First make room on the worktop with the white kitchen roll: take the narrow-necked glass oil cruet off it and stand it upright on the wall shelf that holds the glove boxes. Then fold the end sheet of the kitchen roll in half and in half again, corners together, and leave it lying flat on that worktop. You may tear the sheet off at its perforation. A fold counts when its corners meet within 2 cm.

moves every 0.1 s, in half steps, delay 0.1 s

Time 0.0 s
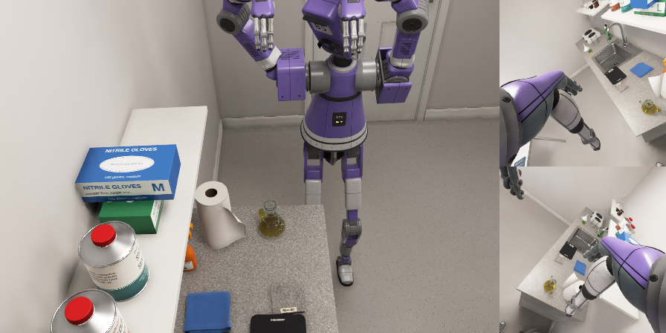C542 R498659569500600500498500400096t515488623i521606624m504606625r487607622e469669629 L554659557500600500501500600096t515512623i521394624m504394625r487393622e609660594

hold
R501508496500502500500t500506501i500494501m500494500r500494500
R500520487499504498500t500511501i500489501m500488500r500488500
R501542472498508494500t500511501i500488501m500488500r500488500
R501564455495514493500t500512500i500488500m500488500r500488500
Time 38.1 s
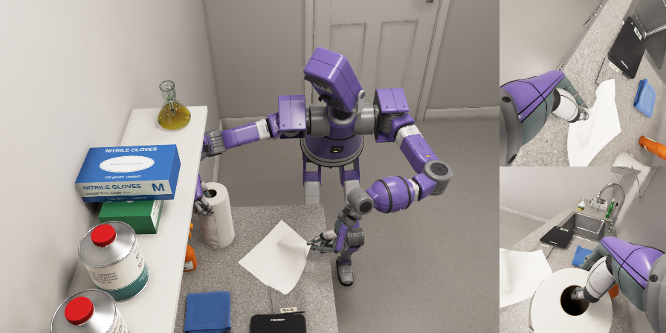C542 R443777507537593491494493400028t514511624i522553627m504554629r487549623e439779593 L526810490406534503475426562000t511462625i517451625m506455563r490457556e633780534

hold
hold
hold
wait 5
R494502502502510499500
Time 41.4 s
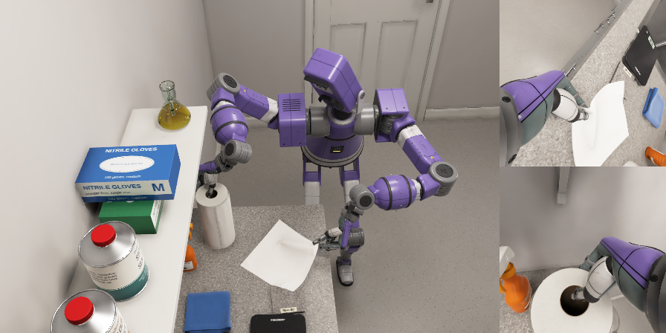C542 R434777527474593472417493555028t514511624i522553627m500554628r487548622e456723599 L531816495406534492468426559000t511462625i517451625m506455563r490457556e639784537

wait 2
Rt503539492i497483493m504490494r500501499 Lt505488496i502508497m500500501r500500501
Rt502520498i499507501m502507498r497518502 Lt504502499i499494501m500501506r500501505
Rt501502500i501527501m501528499r498533500 Lt504514499i498480501m500501509r500503507
Rt500494500i501526499m502526498r499532500 Lt503517499i497476500m500499507r500501506
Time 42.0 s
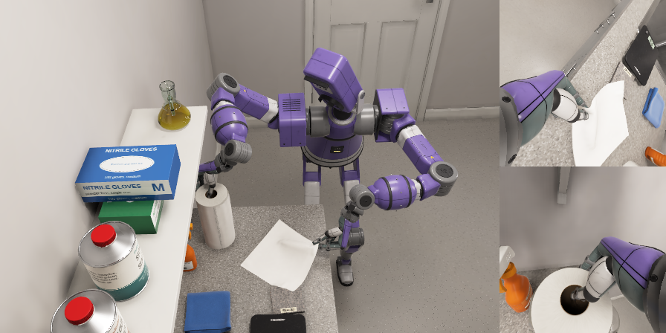C542 R434777526475593472417494555030t515516625i522560628m502560628r486558623e456723599 L531816495406534492468426559000t513462625i517448625m506456566r490458558e639784537

Rt500489500i499523497m503519497r501520498 Lt501516500m500500503r500501506
Ri498512497m502510497r502509499 Lt500507500i499492499m500500502
Ri499504499m501504499 Li500499500
Rt500499500 Lm500500502
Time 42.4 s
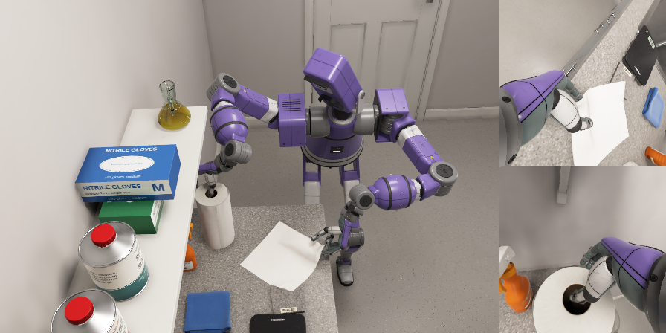C542 R434777527474593472417493555063t515508624i521586625m504584625r486585622e456723599 L531816495406534492468426559022t515479624i515427625m506456572r490460566e639784537

Rt500501500i500499500 Lm500500502
hold
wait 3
R503490501 L506496500e504488501
R505478502 L515488501
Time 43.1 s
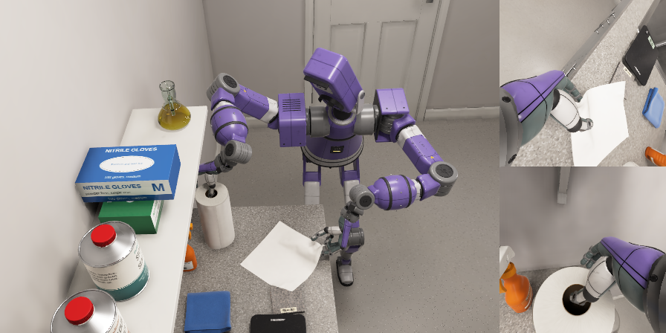C542 R434777527474593472417493555062t515508624i521585625m504585625r487585622e456723599 L531816495406534492468426559022t515479624i515427625m507456574r490460566e639783537

R508460506 L526476501497502499500
R514450510500498500500 L532470499494508496500t500503500i500498500
R519454512500490500500 L526460495489516493500t500506500i500494500
R520466514501480502500 L516456492484522491500
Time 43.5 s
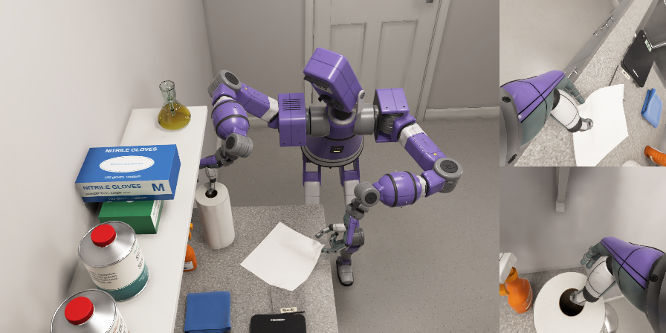C542 R436769528475592472416493554062t515508624i521585625m504585625r487585622e458720602 L537810495407536495469428562024t515480624i515426625m506456574r490460566e644779538

R522480515501470502500 L507456489481526490500
R525488517501464502500 L504460488481530488500i500499500
R525494517501462502500 L497472486478530487500
R525494517501462502500 L489488487478530487500
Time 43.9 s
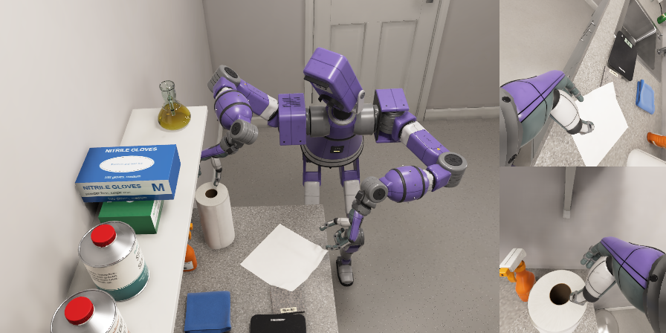C542 R441764531480592467406492534062t515508624i521585625m504585625r487585622e455723612 L538802494410544507477440576031t515484624i515422625m506456574r490460566e644774538

R527494516501462504500 L481500488478530487500e480488490
R525494517501462502500 L477508489481530488500e475492490
R526494518501462502500 L476512487479530488500e475496490
R528494518501462502500 L476510487478530487500
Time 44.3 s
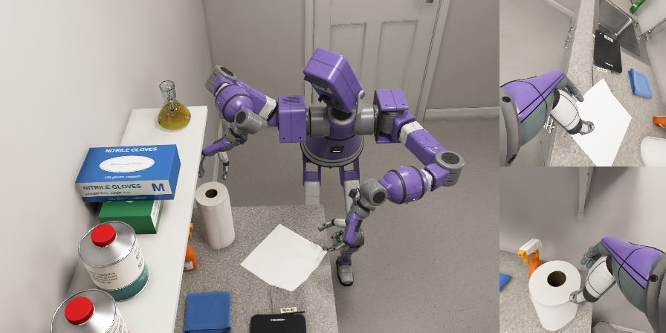C542 R447763534488592463401490506062t515508624i521585625m504585625r487585622e450730622 L535802491418554519490454588031t515485624i515422625m506456574r490460566e639772536

R527496516501462504500 L477512489478530487500
R528496513501462504500 L475510490479530488500
R535508502503462503500 L475512490479528488500
R543520491507464502500 L477510489479528488500
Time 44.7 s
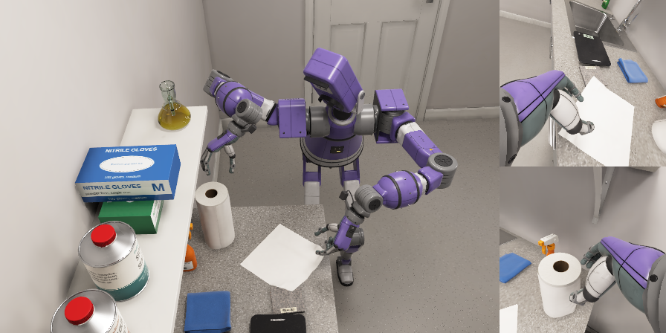C542 R453762537496592461403487478062t515508624i521585625m504585625r487585622e447739629 L530805489428565527507469595031t515485624i515422625m506456574r490460566e633773534

R556532478511464502500 L477512489478530487500
R564542471514464503500 L475512490478530487500
R568548465514464503500 L475512490479530488500
R566548464513464502500 L475512490479528488500
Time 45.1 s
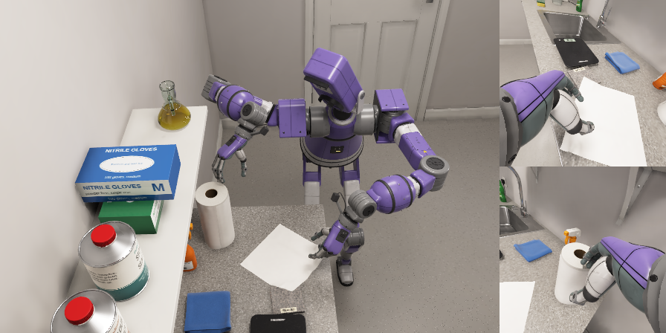C542 R466770533503595469413488452062t515508624i521585625m504585625r487585622e445739622 L525808487442575530526482595031t515485624i515422625m506456574r490460566e626773532

R564552460513466502500 L475512490479530488500
R557558456513470502500 L475510490478530487500
R548568449511476502500 L476512492479528488500
R538578440511478502500 L476510492479528488500e461496497
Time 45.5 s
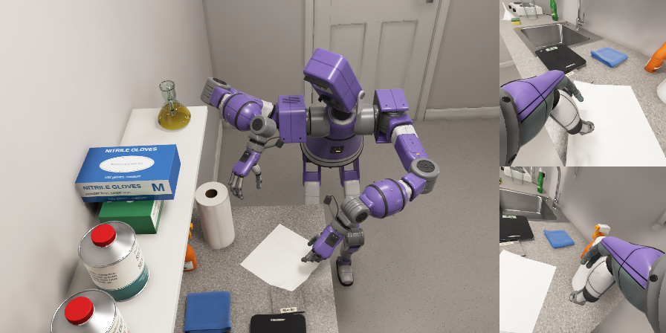C542 R479781525507598480427492432062t515508624i521585625m504585625r487585622e447733609 L521811485455585529545493589031t515485624i515422625m506456574r490460566e617774531

R532586435511482502500 L480510492481524490500
R529588432511484500500 L485506493487518492500
R526586436509486501500 L492506496492510496500
R525580440509488501500
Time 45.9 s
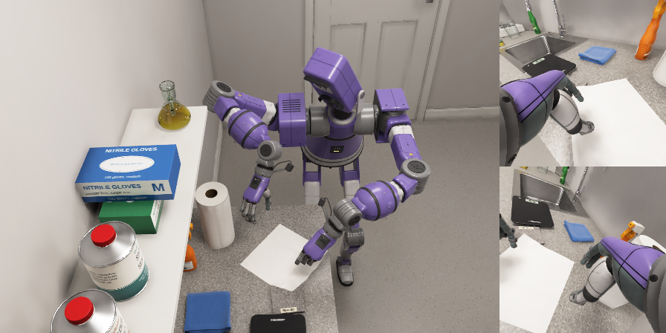C542 R485799512507599490436497423062t515508624i521585625m504585625r487585622e453729590 L517813484466590525558499581031t515485624i515422625m506456574r490460566e612774531

R520560455506490500500 L500500500
R513536470502494499500 L500500500500500500500
R503518486500498500500
hold
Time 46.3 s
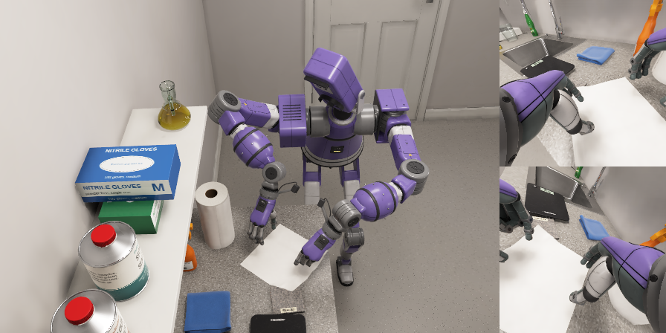C542 R489811504507600496441501419062t515508624i521585625m504585625r487585622e457730580 L517813483466591525559500581031t515485624i515422625m506456574r490460566e612774531

R499500498
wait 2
Rt500498501i500503501m500495498r501499499
Rt500492501i498510501m500481490r501485496
Rt500485500i496516500m501463470r501464479
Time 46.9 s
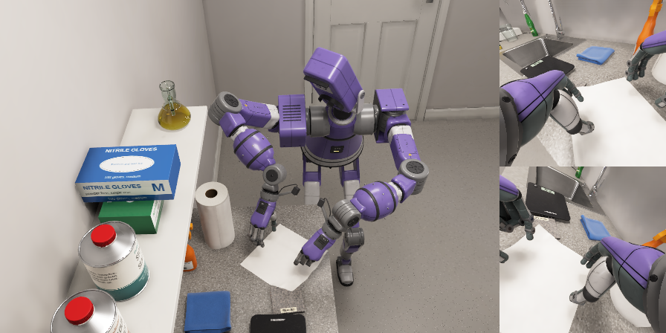C542 R489811504507600495441500419063t515507625i521587626m504582624r488584621e457730579 L517813483466591525559500581031t515485624i515422625m506456574r490460566e612774531

Rt500483498i495516498m502465456r502457455
Rm502480462r503472452
Rt500494498r502490470
Rm500499492
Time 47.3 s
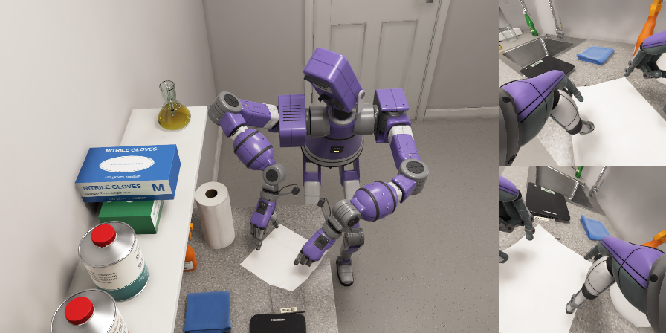C542 R489811504507600495441500419070t515489624i516605624m506544579r490540574e457730579 L517813483466591525559500581031t515485624i515422625m506456574r490460566e612774531

Rr500501495
Rm500500499
hold
hold
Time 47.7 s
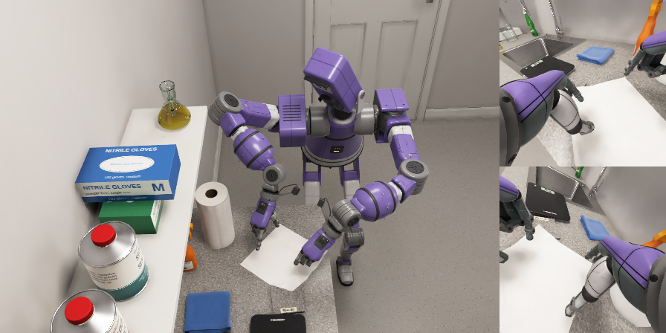C542 R489811504507600495441500419072t515488623i516605624m506543574r490540566e457730579 L517813483466591525559500581031t515485624i515422625m506456574r490460566e612774531

hold
hold
hold
hold
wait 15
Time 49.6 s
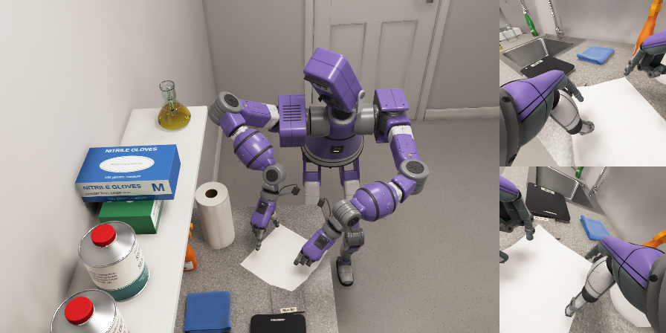C542 R489811504507600495441500419072t515488623i516605624m506544574r490540566e457730579 L517813483466591525559500581031t515485624i515422625m506456574r490460566e612774531

hold
hold
hold
hold
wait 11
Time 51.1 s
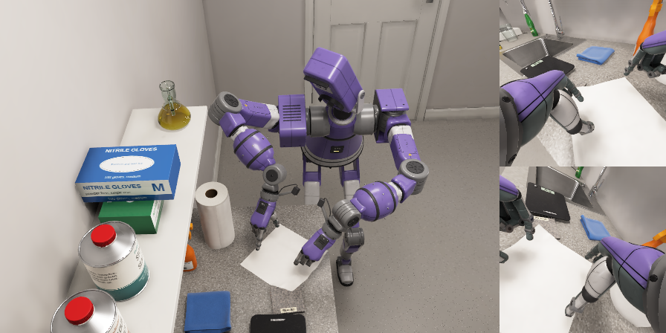C542 R489811504507600495441500419072t515488623i516605624m506544574r490540566e457730579 L517813483466591525559500581031t515485624i515422625m506456574r490460566e612774531

hold
hold
hold
hold
hold
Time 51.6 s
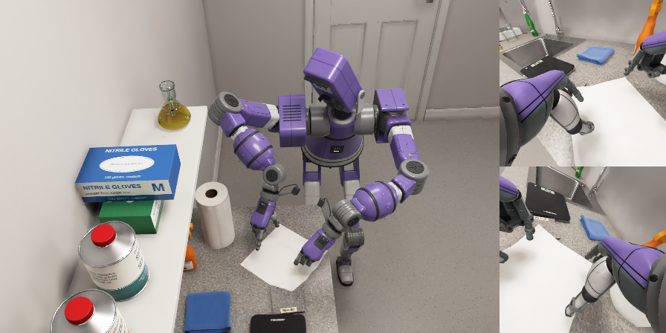C542 R489811504507600495441500419072t515488623i516605624m506544574r490540566e457730579 L517813483466591525559500581031t515485624i515422625m506456574r490460566e612774531

hold
hold
hold
hold
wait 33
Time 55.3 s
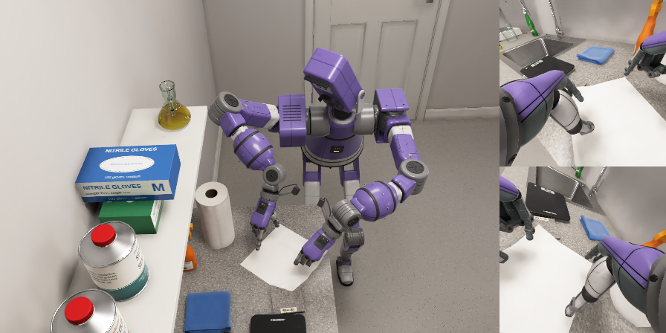C542 R489811504507600495441500419072t515488623i516605624m506544574r490540566e457730579 L517813483466591525559500581031t515485624i515422625m506456574r490460566e612774531

hold
hold
hold
hold
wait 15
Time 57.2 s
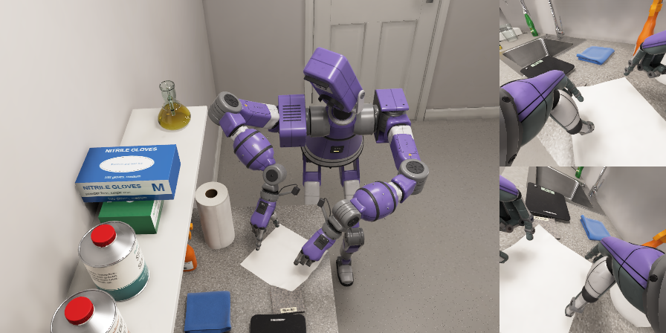C542 R489811504507600495441500419072t515488623i516605624m506544574r490540566e457730579 L517813483466591525559500581031t515485624i515422625m506456574r490460566e612774531

hold
hold
hold
hold
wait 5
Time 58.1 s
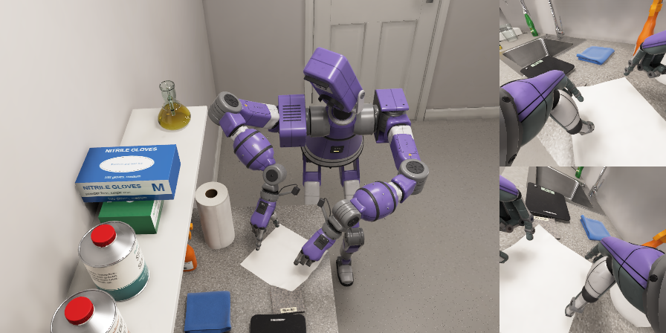C542 R489811504507600495441500419072t515488623i516605624m506544574r490540566e457730579 L517813483466591525559500581031t515485624i515422625m506456574r490460566e612774531

hold
hold
hold
hold
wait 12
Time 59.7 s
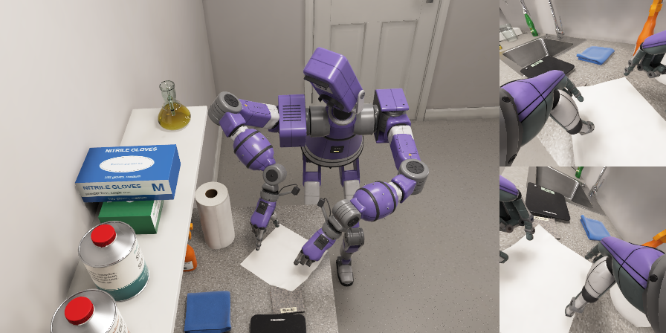C542 R489811504507600495441500419072t515488623i516605624m506544574r490540566e457730579 L517813483466591525559500581031t515485624i515422625m506456574r490460566e612774531

hold
hold
hold
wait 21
R500502500t500511502i499490502 L500502500
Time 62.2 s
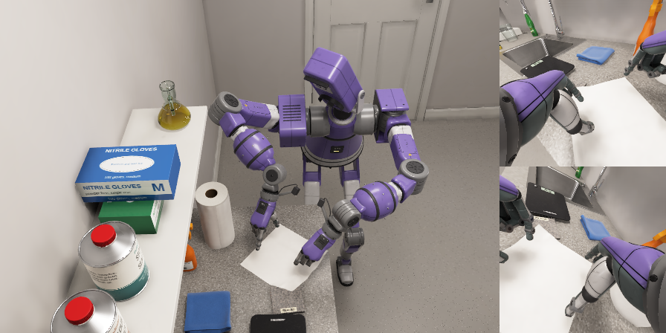C542 R489811504507600495441500419072t515488623i516605624m506544574r490540566e457730579 L517813483466591525559500581031t515485624i515422625m506456574r490460566e612774531

R500504500t500516502i499485502
R500508500t500516501i500485501 L498506501
R500510500t500512500i500489500 L498508501500502500500
R500512500500502500500t500510500i500490500 L497510499
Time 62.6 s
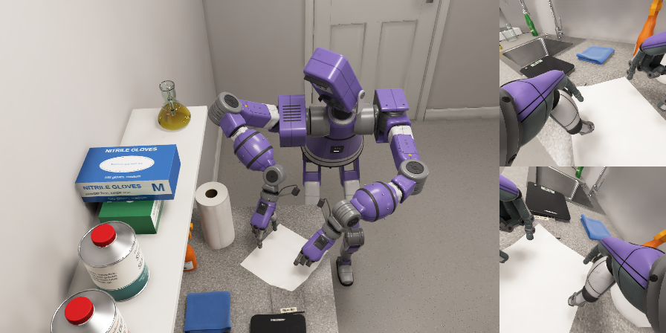C542 R489812504507600495441500419046t515505625i515588626m506544574r490540566e457730579 L517814484466591525559500580031t515485624i515422625m506456574r490460566e611775531

R500512500t500507500i500490500 L499510498
R500512500t500506500i500496500 L498510501
R498512501i500497500 L498510501500502500500
R498514501500502500500t500503500 L497510499
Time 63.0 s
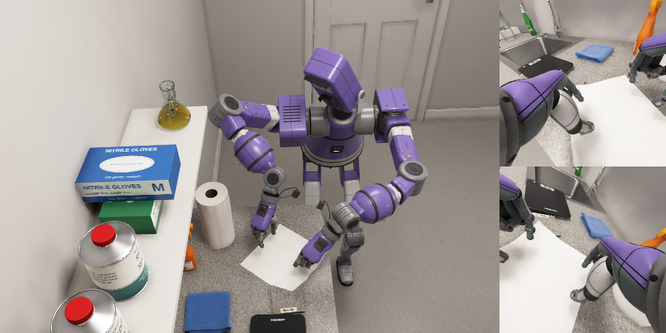C542 R489815504507600495440500420034t515513625i515580626m506544574r490540566e457731578 L516816483466591525560500580031t515485624i515422625m506456574r490460566e611776531

R498514501t500502500i500494500 L499510498
R500512500t501514498i502483497m500500497r500500498 L497510499
R501512502500502500500t500501500i500500499m500500499r500499500 L498510501500502500500
R501512502t500498500m500500501r500500501 L498510501
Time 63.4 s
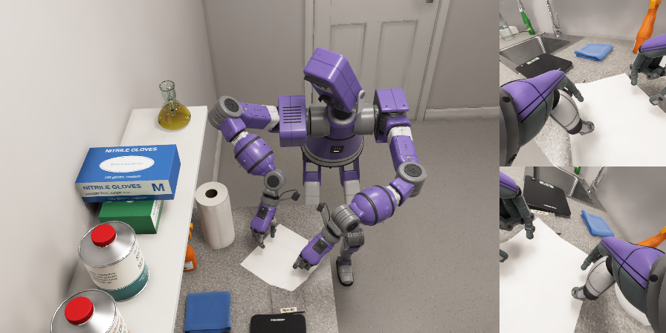C542 R489818504507600495439500421020t516522624i516569624m506544573r490540565e457732576 L516818483466591526561500579031t515485624i515422625m506456574r490460566e610778531

R500512500i499510501m500500502r500500501 L497510499
R500514500 L497510499
R498514501500502500500 L497510499500502500500
R498514501 L499512498
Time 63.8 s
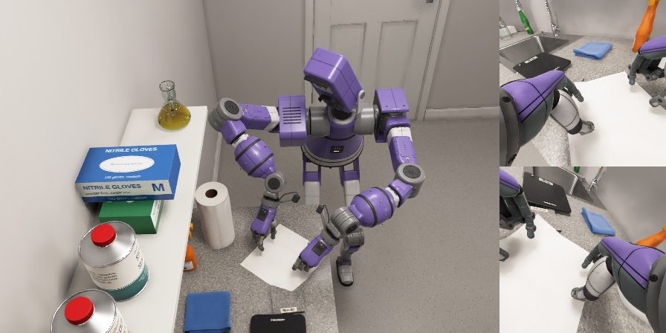C542 R488820504507600495438500421031t515516624i515578625m506544574r490540566e457734575 L516821483467591526562500579031t515485624i515422625m506456574r490460566e609779531

R500512500 L500512500
R500516500 L500514500
R500518500 L500516500
R500518500 L500518500
